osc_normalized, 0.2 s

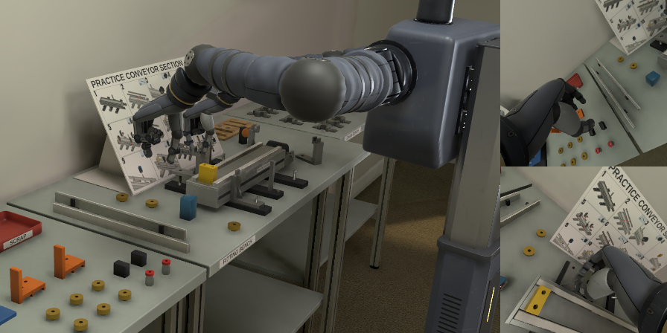R 554 115 125, 0 -1 -100, 99 14 0, 9, tips 16 29 125, 17 61 126, 7 45 63, -10 43 56, -22 42 51. L 389 431 221, 0 0 -100, -99 -11 0, 22, tips 15 -21 124, 15 -72 125, 6 -44 74, -10 -40 66, -22 -39 60. Base. Camera -524 1428 684, 54 -77 -33, -80 -59 7

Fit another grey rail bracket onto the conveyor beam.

[-0.003, 0.001, -0.007, 0.000, 0.000, 0.000, 1.00, 0.000, 0.000, 0.000, 0.000, 0.000, 0.000, 0.000, 0.000, 0.000, 0.000, 0.000, 0.000, 0.000, 0.000, 0.000, 0.000, 0.000, 0.000, 0.000, 0.000, 0.000, 0.55, 0.000, 0.000, 0.000, 0.000, 0.000, 0.000, 0.000, 0.000, 0.000, 0.000, 0.000, 0.000, 0.000, 0.000, 0.000, 0.000, 0.000, 0.000]
